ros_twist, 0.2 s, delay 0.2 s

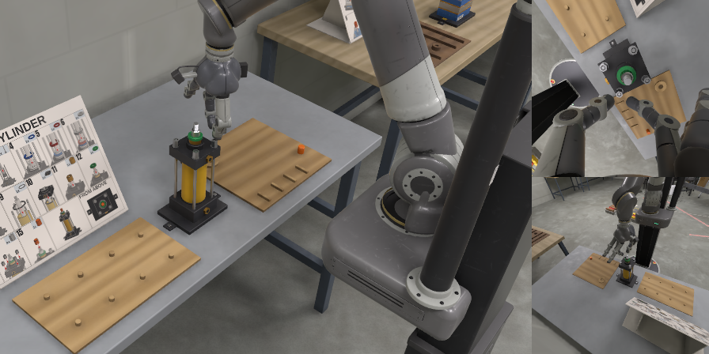R 561 0 251, 0 0 -100, 85 -52 0, 19, tips 0 -22 177, 30 124 157, 0 20 178, -30 124 157. Base. Camera -253 967 1101, 44 -65 -62, -78 -62 10

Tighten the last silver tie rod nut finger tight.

twist: {linear: {x: 0.130, y: 0.134, z: 0.017}, angular: {x: -0.02, y: 0.01, z: -0.40}}
gripper: {position: 0.019}
thumb: {thumb_x: 0.000, thumb_y: 0.000, thumb_z: 0.000}
index: {index_x: 0.000, index_y: 0.000, index_z: 0.000}
middle: {middle_x: 0.000, middle_y: 0.000, middle_z: 0.000}
ring: {ring_x: 0.000, ring_y: 0.000, ring_z: 0.000}
cmd_vel: {linear: {x: 0.000, y: 0.000}, angular: {z: 0.00}}
